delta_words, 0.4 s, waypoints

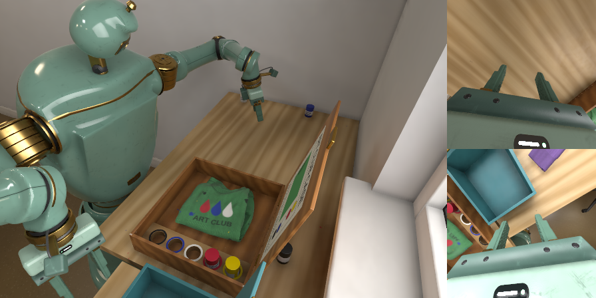R -243 509 238, 17 97 -17, -70 0 -71, 55. L 137 543 892, 26 97 3, 11 0 -99, 61. Base. Camera 672, 1 63 78, 100 -1 0

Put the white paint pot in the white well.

R right 0 L right 6 down 2 away 85 ccw 17 tipright 1 open 3 B500500500
